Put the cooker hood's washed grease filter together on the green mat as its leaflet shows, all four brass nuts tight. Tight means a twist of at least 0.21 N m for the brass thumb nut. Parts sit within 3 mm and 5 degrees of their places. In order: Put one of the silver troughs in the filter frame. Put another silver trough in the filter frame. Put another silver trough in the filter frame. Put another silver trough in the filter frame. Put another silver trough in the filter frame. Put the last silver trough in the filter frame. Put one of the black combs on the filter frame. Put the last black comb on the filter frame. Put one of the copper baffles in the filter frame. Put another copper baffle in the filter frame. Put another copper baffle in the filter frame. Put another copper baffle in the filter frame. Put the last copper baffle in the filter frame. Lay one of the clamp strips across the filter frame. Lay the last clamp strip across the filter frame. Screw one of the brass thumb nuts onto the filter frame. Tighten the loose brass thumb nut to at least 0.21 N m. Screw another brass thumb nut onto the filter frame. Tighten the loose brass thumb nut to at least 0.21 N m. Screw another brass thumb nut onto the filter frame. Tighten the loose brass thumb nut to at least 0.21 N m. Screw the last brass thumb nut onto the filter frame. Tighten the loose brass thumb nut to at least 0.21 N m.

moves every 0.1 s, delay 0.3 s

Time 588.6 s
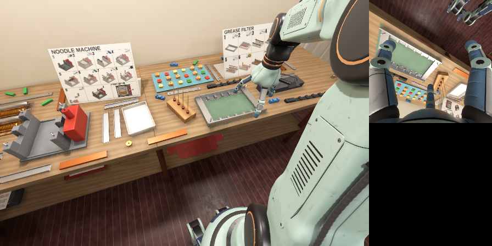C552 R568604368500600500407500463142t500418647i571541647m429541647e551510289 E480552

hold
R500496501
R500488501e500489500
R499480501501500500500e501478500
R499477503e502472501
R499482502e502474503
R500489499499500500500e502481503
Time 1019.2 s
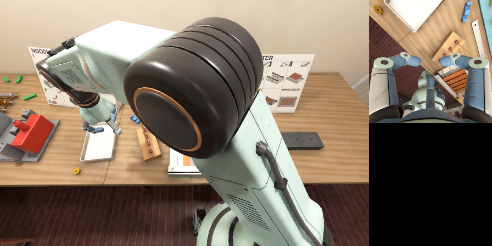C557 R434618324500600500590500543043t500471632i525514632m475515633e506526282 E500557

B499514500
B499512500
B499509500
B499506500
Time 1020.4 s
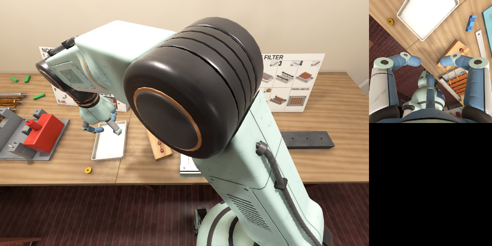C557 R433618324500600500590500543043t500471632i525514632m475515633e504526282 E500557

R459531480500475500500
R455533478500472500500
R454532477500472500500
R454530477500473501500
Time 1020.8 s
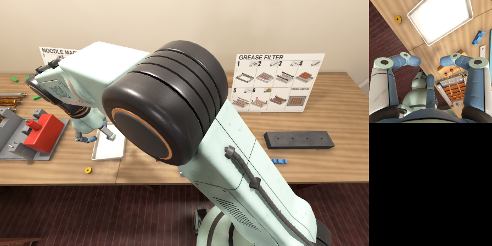C557 R423626318500600500579500562043t500471632i525514632m475515633e497531282 E500557

R454531476500472501500
R460533480500474501500
R470534486500477501500
R483533492500484501500
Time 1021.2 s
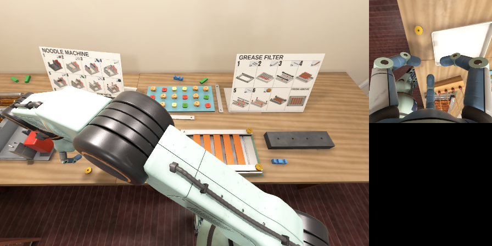C557 R403640308501600500546500589043t500471632i525514632m475515633e482547279 E500557

R495527498500492501500
R500515500500496501500
hold
R500500500
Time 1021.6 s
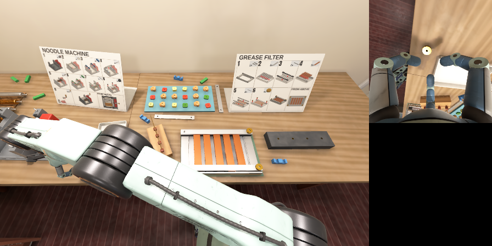C557 R393654302501600500519500598043t500471632i525514632m475515633e472565277 E500557

hold
R500502500
R501511497
R502522494
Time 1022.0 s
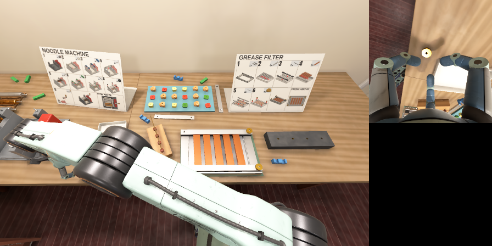C557 R393656302500600500517500599043t500471632i525514632m475515633e471567277 E500557

R502527494
R501527495
R501524497
R500519499
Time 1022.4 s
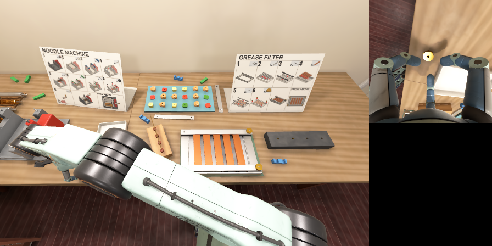C557 R393661301500600500517500599043t500471632i525514632m475515633e471568276 E500557

R500515500
R500511500
hold
R500503500
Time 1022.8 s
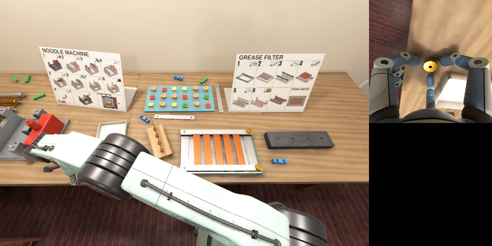C557 R394672299500600500517500599043t500471632i525514632m475515633e469573276 E500557

hold
Rm500500501
R500502500t500507501i496498501m505498501
R500500500t500513501i490495501m510495501
R501498500i490494500m510494500
R501498500t500499499i498499499m502498499
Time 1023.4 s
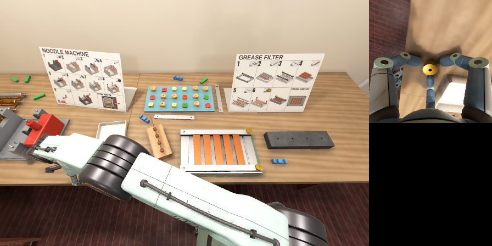C557 R393674299500600500517500599042t500471632i525514632m475514632e469574277 E500557

Rt500501497i495497496m505497496
Rt500504496i493496495m507496495
hold
R500497500t500505498i493496496m507496496
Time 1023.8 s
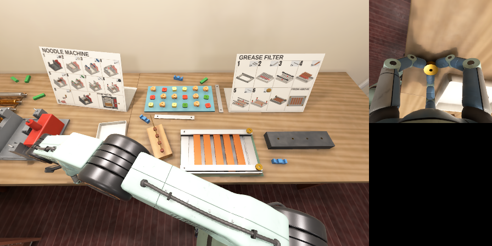C557 R394673299500600500517500599024t500481633i518510633m482510633e469574276 E500557

R500495500
R500492500t500504498i494497497
R500487500
R500479500
